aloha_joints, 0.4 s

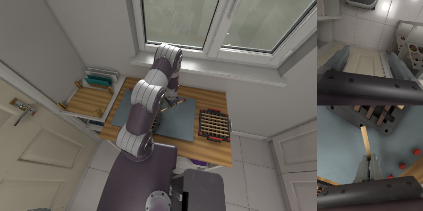R joints 106 47 17 102 0 14 35, -43 -551 79, 0 0 -100, 63 -78 0, 8. L joints -5 11 34 107 0 27 5, 382 157 204, 0 0 -100, 0 100 0, 94. Torso joints 786. Base. Head -80 58. Camera -48 -70 848, 9 -52 -85, -98 -18 0
[-0.095, 0.196, 0.598, 1.869, -0.001, 0.480, 0.095, 1.00, 1.848, 0.821, 0.294, 1.777, -0.004, 0.243, 0.616, 0.08, 0.786, 0.000, 0.000, 0.000, -1.394, 1.010]

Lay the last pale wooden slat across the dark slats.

[-0.095, 0.196, 0.598, 1.869, 0.001, 0.480, 0.094, 1.00, 1.704, 0.661, 0.469, 1.986, -0.126, 0.028, 0.351, 0.00, 0.786, 0.000, 0.000, 0.000, -1.394, 1.010]
